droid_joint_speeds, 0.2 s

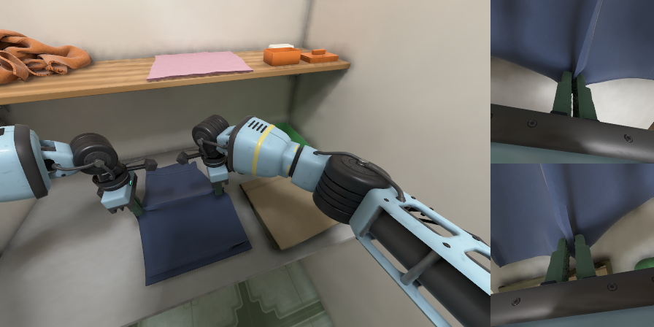R joints 105 -5 -80 57 -104 92 -46, 562 65 884, -1 3 -100, 96 28 0, 10. L joints 132 52 -120 105 -83 69 -25, 497 288 883, 0 -4 -100, -96 -28 1, 5. Torso joints 409. Base. Head -3 42. Camera 196 -4 1321, 74 -4 -67, -5 -100 0

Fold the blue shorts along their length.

[0.02, 0.04, 0.00, 0.10, -0.01, 0.01, 0.05, 0.95, 0.03, 0.03, 0.01, 0.05, -0.03, 0.00, 0.03, 1.00, 0.000, 0.000, 0.000, 0.00, 0.00, 0.00]
